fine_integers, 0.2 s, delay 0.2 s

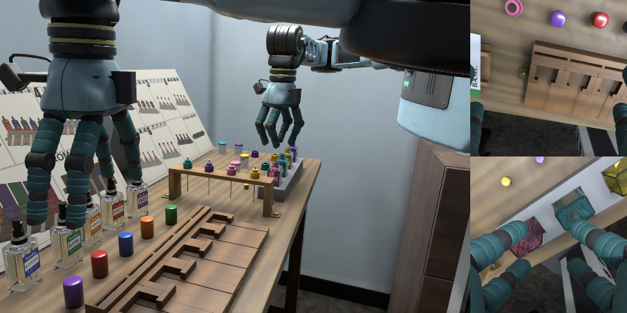R 344 -193 126, 0 0 -100, -70 -71 1, 32, tips 18 -24 131, 19 24 131, -19 24 131, -19 -24 131. L 538 284 165, 0 0 -100, 0 -100 0, 112, tips 19 66 131, 19 -66 131, -19 -66 131, -19 66 131. Base. Camera 349 613 301, 11 -96 -27, -99 -13 4
34358,-19348,12567,29013,-11890,-31,3238,1837,-2411,13133,1857,2447,13125,-1857,2398,13120,-1857,-2378,13087,53850,28420,16480,-31399,-8,22,11170,1857,6611,13104,1857,-6611,13102,-1857,-6611,13103,-1857,6615,13101,0,0,0

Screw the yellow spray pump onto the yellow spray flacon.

35669,-15080,12858,31357,-1211,-17,3212,1838,-2452,13172,1857,2380,13146,-1857,2431,13127,-1857,-2386,13082,53861,28410,16468,-31410,-8,25,11170,1857,6611,13104,1857,-6611,13102,-1857,-6611,13103,-1857,6615,13101,0,12,1
